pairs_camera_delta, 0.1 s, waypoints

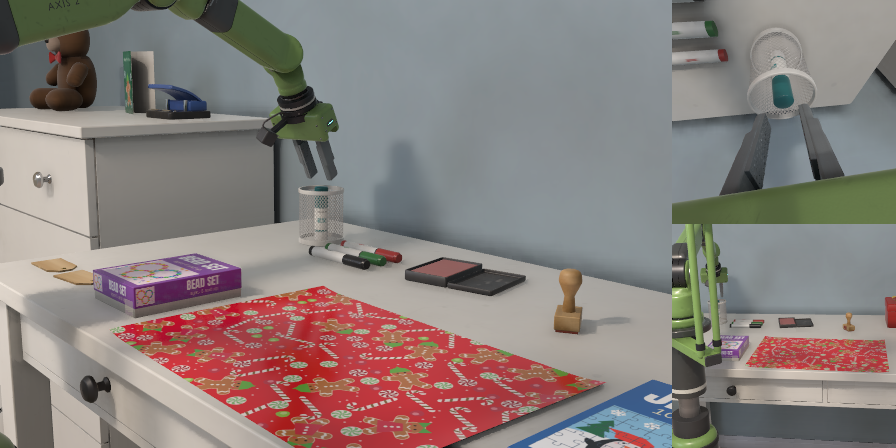R -24 -85 1449, 27 80 53, -80 -11 59, 34. Camera 306, 0 -98 -19

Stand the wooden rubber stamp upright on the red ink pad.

position x=+11 y=-36 z=-31 rotation rx=-0.5 ry=+0.0 rz=+0.0 grip=+9
